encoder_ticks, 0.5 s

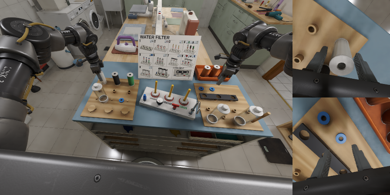R joints 101 28 -126 49 -72 27 -133, 655 -422 981, 0 0 -100, 91 -42 0, 46. L joints 100 25 -128 53 -67 27 -128, 658 373 954, 0 0 -100, 94 35 0, 60. Torso joints 774. Camera 124 6 1461, 59 5 -80, 9 -100 0
3198,2369,612,2607,1230,2358,538,46,3181,2328,592,2656,1288,2353,588,60,774

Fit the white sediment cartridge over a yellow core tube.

3199,2368,612,2606,1230,2359,537,46,3171,2327,597,2648,1289,2349,584,55,773
